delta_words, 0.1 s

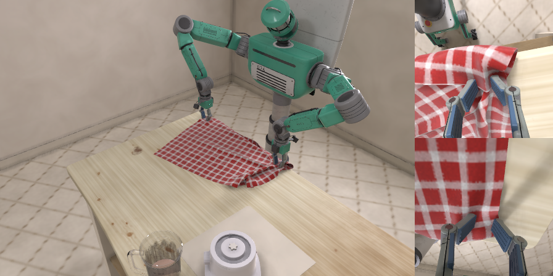R -33 1120 1772, 0 100 0, -63 0 78, 35. L 318 1113 1343, 0 100 0, 63 0 -77, 23. Base. Camera 2040, -1 58 81, 100 2 0

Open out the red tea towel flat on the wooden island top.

R left 5 down 3 away 6 tipaway 0 close 1 L right 4 near 6 tipaway 0 open 17 B500500500
